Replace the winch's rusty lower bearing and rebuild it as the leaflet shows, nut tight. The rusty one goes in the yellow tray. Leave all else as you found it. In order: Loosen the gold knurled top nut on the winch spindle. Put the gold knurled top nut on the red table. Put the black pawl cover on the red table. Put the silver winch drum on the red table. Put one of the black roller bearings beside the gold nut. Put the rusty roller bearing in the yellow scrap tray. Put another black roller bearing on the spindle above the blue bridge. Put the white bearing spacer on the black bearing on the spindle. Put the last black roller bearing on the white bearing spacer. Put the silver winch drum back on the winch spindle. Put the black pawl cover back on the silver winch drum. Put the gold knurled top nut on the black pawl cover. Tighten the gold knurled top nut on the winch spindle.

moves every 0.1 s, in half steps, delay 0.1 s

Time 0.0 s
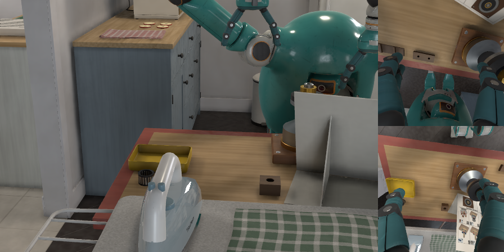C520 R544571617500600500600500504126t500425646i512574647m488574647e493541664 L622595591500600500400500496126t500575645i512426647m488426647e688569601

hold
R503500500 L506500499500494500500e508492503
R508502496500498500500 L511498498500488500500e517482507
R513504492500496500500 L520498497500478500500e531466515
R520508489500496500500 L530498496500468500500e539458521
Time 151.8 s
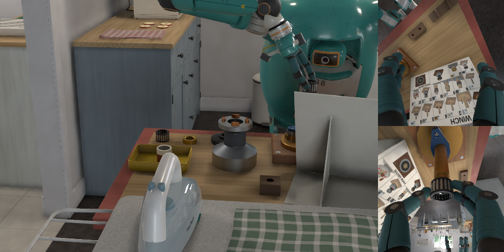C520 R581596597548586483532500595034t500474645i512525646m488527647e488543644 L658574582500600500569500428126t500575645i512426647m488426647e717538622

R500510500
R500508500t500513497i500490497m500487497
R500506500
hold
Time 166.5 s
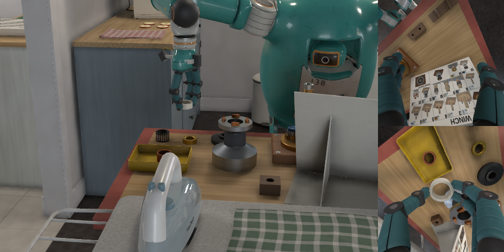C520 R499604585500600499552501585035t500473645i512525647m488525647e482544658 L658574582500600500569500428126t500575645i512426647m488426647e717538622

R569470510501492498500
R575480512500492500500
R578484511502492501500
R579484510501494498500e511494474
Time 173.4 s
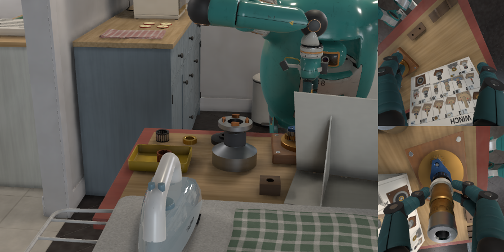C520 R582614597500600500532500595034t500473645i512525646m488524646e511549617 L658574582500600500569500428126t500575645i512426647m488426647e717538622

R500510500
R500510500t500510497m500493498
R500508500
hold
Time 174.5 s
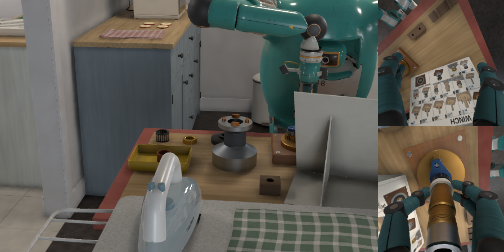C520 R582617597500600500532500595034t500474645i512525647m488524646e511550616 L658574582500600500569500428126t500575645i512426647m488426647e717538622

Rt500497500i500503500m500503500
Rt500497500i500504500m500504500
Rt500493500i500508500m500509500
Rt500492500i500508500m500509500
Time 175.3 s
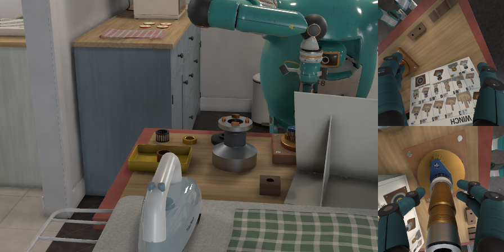C520 R582617597500600500532500595056t500463645i512536647m488536646e511550616 L658574582500600500569500428126t500575645i512426647m488426647e717538622

hold
R500482500
R496462502
R479448505
R459444513
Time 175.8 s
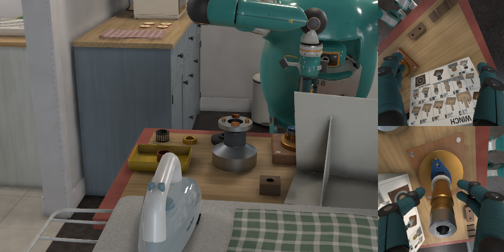C520 R582611597500600500532500595056t500463645i512536647m488536646e510548617 L658574582500600500569500428126t500575645i512426647m488426647e717538622

R443446518
R435456522
R427474527
R423492529
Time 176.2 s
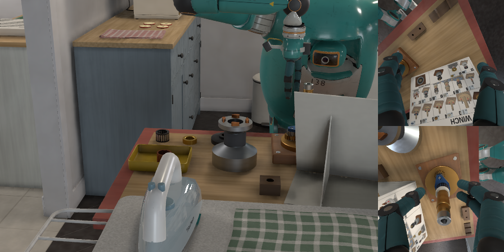C520 R569601601501600500532500595056t500463645i512536647m488536646e500543627 L658574582500600500569500428126t500575645i512426647m488426647e717538622

R420502526
R419504524
R418504525
R419506528
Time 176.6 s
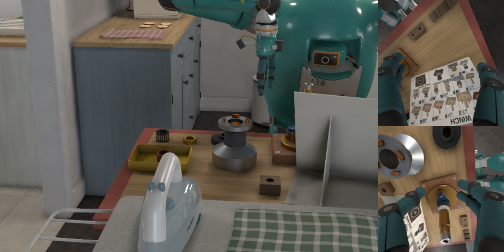C520 R551601607501600500532500595056t500463645i512536647m488536646e488542644 L658574582500600500569500428126t500575645i512426647m488426647e717538622

R420506526
R419506524
R418514523
R419522521499500502500
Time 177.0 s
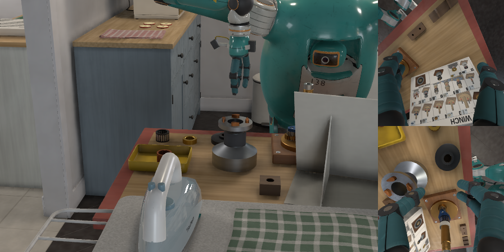C520 R533603612501600500532500595056t500463645i512536647m488536646e482541664 L658574582500600500569500428126t500575645i512426647m488426647e717538622

R420526519
R420528516e498498562
R421530515
R425530516
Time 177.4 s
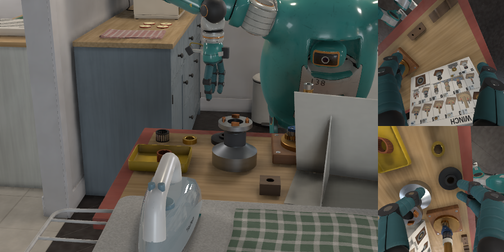C520 R515608616500600500532500595056t500463645i512536647m488536646e480539680 L658574582500600500569500428126t500575645i512426647m488426647e717538622

R423530519
R421528518
R421530518
R423534519
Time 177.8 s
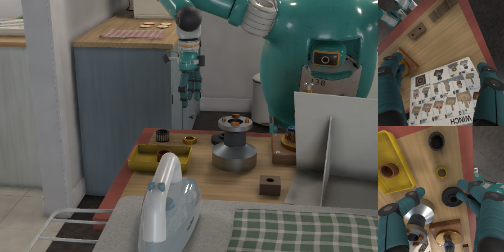C520 R498615620500600500532500595056t500463645i512536647m488536646e481538690 L658574582500600500569500428126t500575645i512426647m488426647e717538622

R431544517
R440556516
R449566513
R459570510e493512483
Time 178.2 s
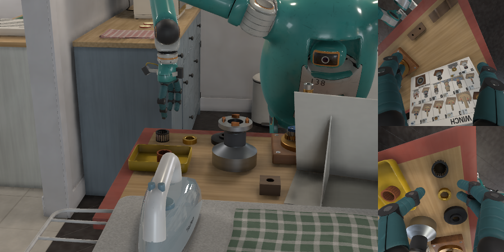C520 R483626624500600500532500595056t500463645i512536647m488536646e482537692 L658574582500600500569500428126t500575645i512426647m488426647e717538622

R478560507
R494544501
R500524500
hold
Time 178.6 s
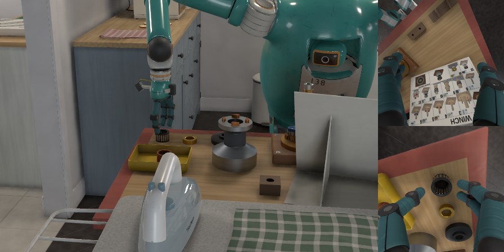C520 R479638625500600500532500595056t500463645i512536647m488536646e480539688 L658574582500600500569500428126t500575645i512426647m488426647e717538622

hold
R502504501i500499500
R502508501t500504499i500497499m500497500
R502512501t500503500i500498500m500498500
R502516501t500504500i500497500m500497500
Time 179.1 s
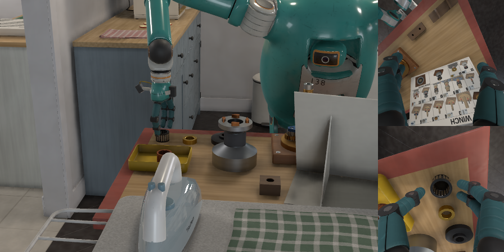C520 R479639625500600500532500595055t500463645i512535647m488536646e480539687 L658574582500600500569500428126t500575645i512426647m488426647e717538622

R502518501t500500501i500500501m500500501
R502518501
R500514500t500499500
R500510500m500499500
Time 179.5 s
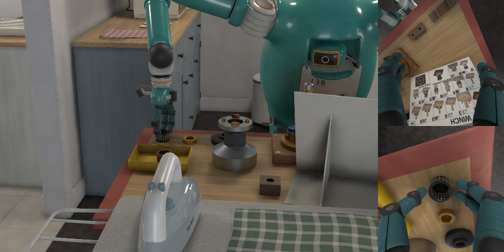C520 R480642625500600500532500595052t500465646i512534647m488534647e480540685 L658574582500600500569500428126t500575645i512426647m488426647e717538622

hold
Ri500500499
R500500500
hold
Rt500504500i500496500m500495500
Rt500505500i500495500
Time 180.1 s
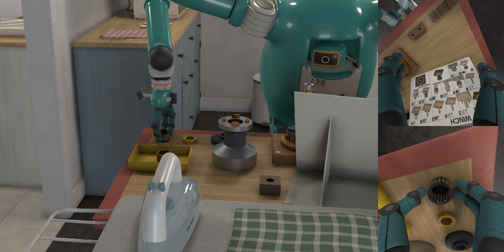C520 R480644625500600500532500595052t500465645i512534646m488534647e480540684 L658574582500600500569500428126t500575645i512426647m488426647e717538622

Rt500505500m500494500
Rt500505500i500495500m500494499
Rt500505500i500495500m500494499
Rt500505500i500495500m500495500
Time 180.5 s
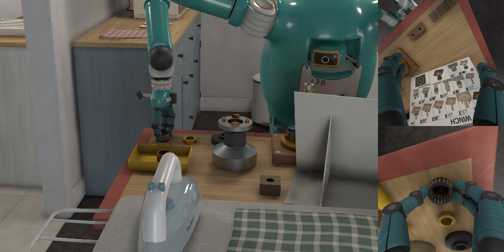C520 R480644625500600500532500595041t500471645i512529646m488527647e480540684 L658574582500600500569500428126t500575645i512426647m488426647e717538622

Rt500499500i500495500m500500501
Rt500501500i500499500m500499500
Rt500507498i500497499m500495498
Rt500513496i500494498m500492497
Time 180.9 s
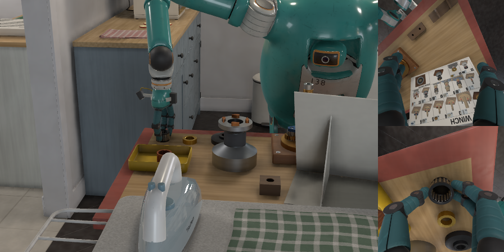C520 R480644625500600500532500595037t500471646i512525647m488526647e480540684 L658574582500600500569500428126t500575645i512426647m488426647e717538622

Rt500511497m500493498
Ri500493498
Rm500492498
hold
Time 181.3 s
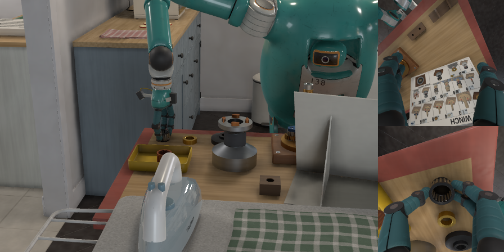C520 R480644625500600500532500595034t500474645i512525646m488525646e480540684 L658574582500600500569500428126t500575645i512426647m488426647e717538622

Rt500510497i500492498
Rt500511497
hold
R500496500m500491498
R500482500i500491498
R500466500t500512497
R500446500
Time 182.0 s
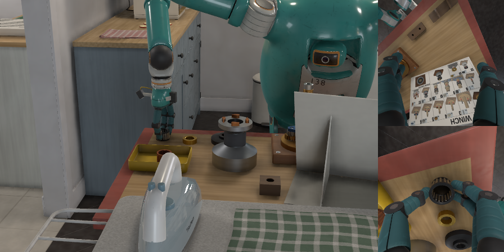C520 R480642625500600500532500595034t500474645i512525646m488525646e480540685 L658574582500600500569500428126t500575645i512426647m488426647e717538622

R502430501
R513426495m500490497
R527430490t500513496i500490497
R538436488e501504513
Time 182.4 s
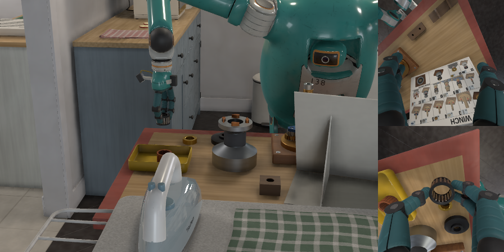C520 R481628625500600499532501595034t500474645i512525646m488525646e481537692 L658574582500600500569500428126t500575645i512426647m488426647e717538622

R544436487
R545436485
R548440485
R556450483
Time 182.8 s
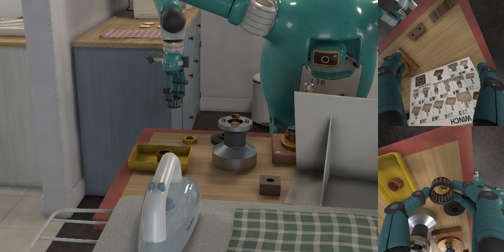C520 R490614622500600499532501595034t500474645i512525646m488525646e482537694 L658574582500600500569500428126t500575645i512426647m488426647e717538622

R563458481
R568470480
R571478477
R572480478
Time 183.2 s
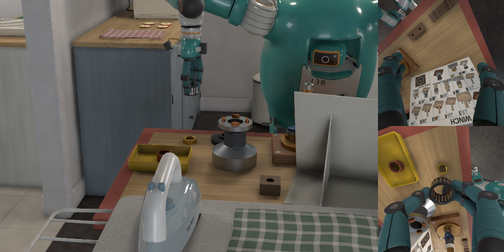C520 R503605618500600500532501595034t500474645i512525646m488525646e481537689 L658574582500600500569500428126t500575645i512426647m488426647e717538622

R573480481
R574480479
R574478479
R573478481
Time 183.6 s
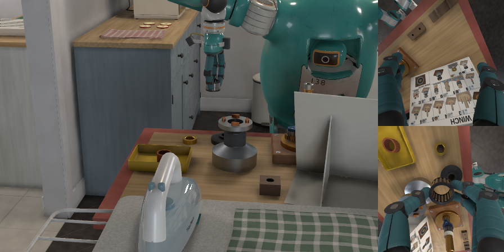C520 R520600613500600500532501595034t500474645i512525646m488525646e480539677 L658574582500600500569500428126t500575645i512426647m488426647e717538622

R573478481
R572476482
R572474482
R573476481
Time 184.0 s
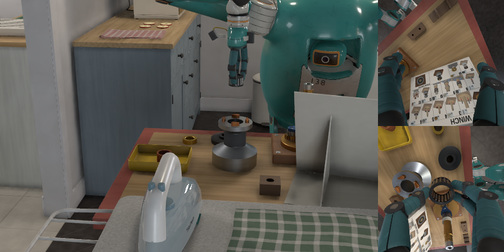C520 R535595609500600500532500595034t500474645i512525646m488525646e482540662 L658574582500600500569500428126t500575645i512426647m488426647e717538622

R574478479e532494424
R574476479
R574474479
R574476479
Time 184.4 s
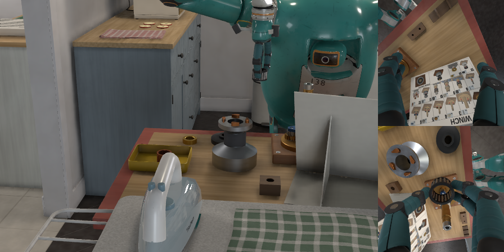C520 R552590605500600500532500595034t500474645i512525646m488525646e489539645 L658574582500600500569500428126t500575645i512426647m488426647e717538622

R571480479
R571488479
R573498481
R576502480
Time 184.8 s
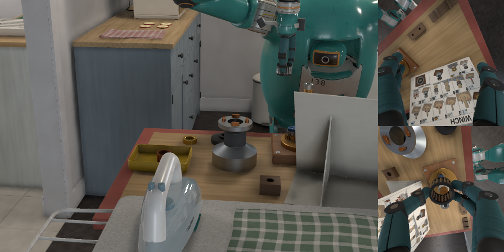C520 R568585601500600500532500595034t500474645i512525646m488525646e500538630 L658574582500600500569500428126t500575645i512426647m488426647e717538622

R572506482e556494452
R547516489
R520524497
R503518500
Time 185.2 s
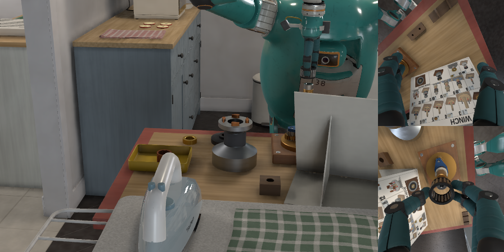C520 R582587597499600500532500595034t500474645i512525646m488525646e511538620 L658574582500600500569500428126t500575645i512426647m488426647e717538622

hold
hold
hold
R500502500
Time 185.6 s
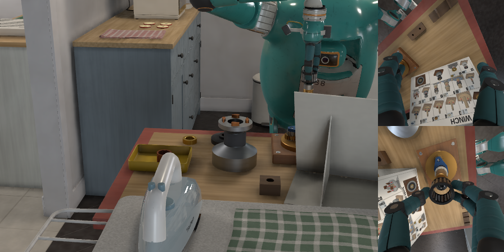C520 R582590597500600500532500595034t500474645i512525646m488525646e511539619 L658574582500600500569500428126t500575645i512426647m488426647e717538622

hold
R500504500
R500508500
R498510499
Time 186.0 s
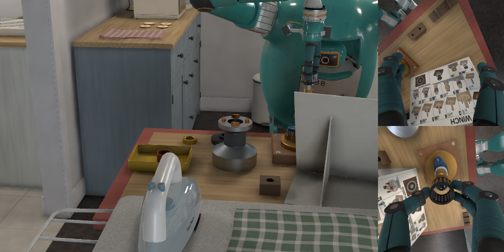C520 R582590597500600500532500595034t500474645i512525646m488525646e511539619 L658574582500600500569500428126t500575645i512426647m488426647e717538622

R498510499
R500510500
R500510500
R500510500
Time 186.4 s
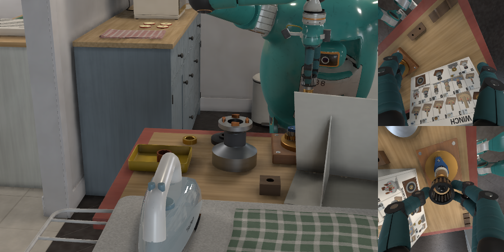C520 R582592597500600500532500595034t500474645i512525646m488525646e511540619 L658574582500600500569500428126t500575645i512426647m488426647e717538622

R502510501
R502508501
R500508500
R498510499
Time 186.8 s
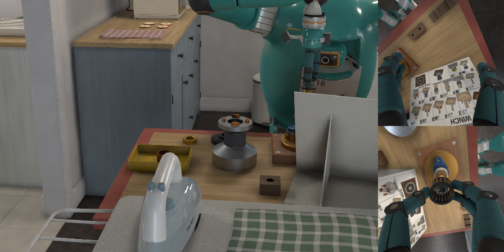C520 R582595597500600500532500595034t500474645i512525646m488525646e511541619 L658574582500600500569500428126t500575645i512426647m488426647e717538622

R500510500
R499510502
R499510502i500490497m500491498
R500510500
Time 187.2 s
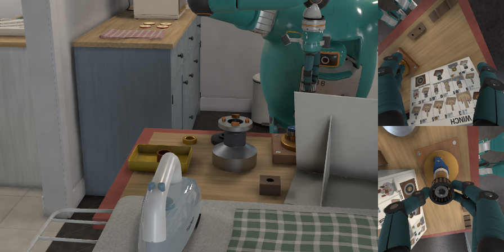C520 R582597597500600500532500595034t500474645i512525646m488525646e511543618 L658574582500600500569500428126t500575645i512426647m488426647e717538622

R500508500
R500508500
R500510500
R500510500
